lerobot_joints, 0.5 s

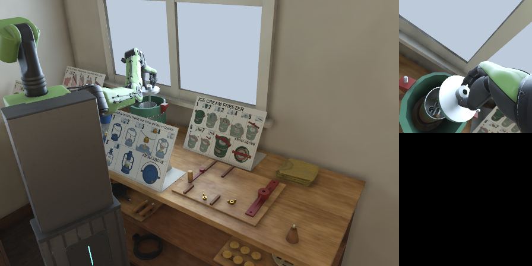R joints 59 47 54 -91 38, 543 -657 314, -1 -1 -100, 26 -96 1, 25, tips 15 25 124, 24 66 125, 5 64 126, -10 43 55. Torso joints 706. Base. Camera -1039 181 918, 71 -53 -46, -61 -80 -2
{"j1.pos": 58.6, "j2.pos": 47.2, "j3.pos": 54.3, "j4.pos": -91.1, "j5.pos": 38.1, "grip.pos": 26, "thumb_x.pos": 15.0, "thumb_y.pos": 25.3, "thumb_z.pos": 124.2, "index_x.pos": 23.6, "index_y.pos": 65.8, "index_z.pos": 125.3, "middle_x.pos": 5.5, "middle_y.pos": 64.2, "middle_z.pos": 125.6, "ring_x.pos": -10.0, "ring_y.pos": 43.3, "ring_z.pos": 55.5, "t1.pos": 705.8, "forward.pos": 0.0, "left.pos": 0.0, "turn_left.pos": 0.0}

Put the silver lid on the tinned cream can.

{"j1.pos": 56.6, "j2.pos": 47.1, "j3.pos": 54.1, "j4.pos": -90.1, "j5.pos": 40.6, "grip.pos": 11, "thumb_x.pos": 19.1, "thumb_y.pos": 59.5, "thumb_z.pos": 111.1, "index_x.pos": 20.9, "index_y.pos": 45.9, "index_z.pos": 117.6, "middle_x.pos": 5.5, "middle_y.pos": 47.9, "middle_z.pos": 118.7, "ring_x.pos": -9.9, "ring_y.pos": 43.4, "ring_z.pos": 55.4, "t1.pos": 705.8, "forward.pos": 0.1, "left.pos": 0.0, "turn_left.pos": 0.0}
